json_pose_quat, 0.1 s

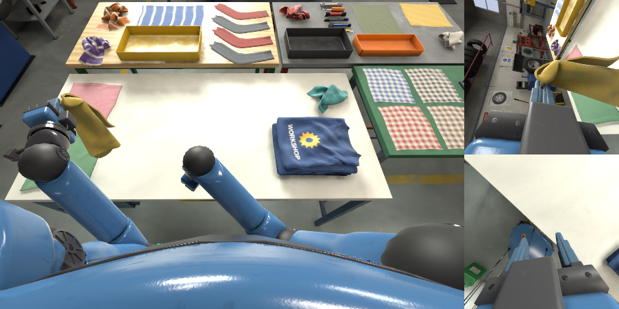R 356 120 997, 17 18 -97, 81 -58 4, 56. L 466 462 1243, 87 44 -24, -22 -11 -97, 4. Base. Head 0 62. Camera 92 2 1666, 47 0 -88, 0 -100 0
{"right": {"position": [0.356, 0.120, 0.997], "rotation": [0.038, -0.882, -0.455, -0.118], "gripper": 0.056}, "left": {"position": [0.466, 0.462, 1.243], "rotation": [0.523, -0.672, 0.412, -0.324], "gripper": 0.004}, "base": [0.000, 0.000, 0.000], "head": [0.000, 1.078]}

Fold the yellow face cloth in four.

{"right": {"position": [0.358, 0.119, 0.997], "rotation": [0.040, -0.882, -0.455, -0.117]}, "left": {"position": [0.468, 0.461, 1.243], "rotation": [0.523, -0.673, 0.412, -0.323], "gripper": 0.000}}
